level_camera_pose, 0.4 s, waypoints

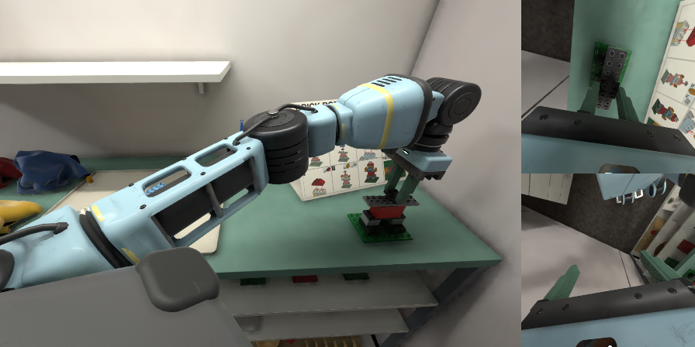R 307 95 -231, 0 100 0, -66 0 75, 110. L 320 298 364, -1 100 0, -8 0 100, 31. Base. Head 48 34. Camera 421, 0 56 83, 100 0 0
R577524192500600500434500575110 L580574341499600500492500600031 B500500500 E500500

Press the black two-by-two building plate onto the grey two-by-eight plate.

L580577341499600500492500600000
